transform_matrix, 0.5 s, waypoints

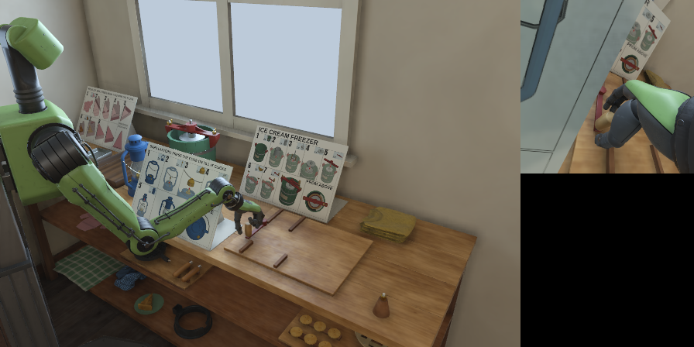R 608 -131 54, 0 0 -100, 100 7 0, 51, tips 15 14 124, 24 80 125, 6 80 125, -10 40 66. Base. Camera -33 -1229 918, 48 75 -46, 84 -54 -2
matrix: -0.072 0.997 0.001 0.608 0.997 0.072 -0.003 -0.131 -0.003 0.001 -1.000 0.054; gripper: 0.051; thumb: 0.015 0.014 0.124; index: 0.024 0.080 0.125; middle: 0.006 0.080 0.125; ring: -0.010 0.040 0.066
base: 0.000 0.000 0.000

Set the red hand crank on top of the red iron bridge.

matrix: -0.072 0.997 0.001 0.609 0.997 0.072 -0.002 -0.132 -0.002 0.001 -1.000 0.055; gripper: 0.041; thumb: 0.015 0.020 0.124; index: 0.024 0.075 0.125; middle: 0.006 0.076 0.125; ring: -0.010 0.041 0.066
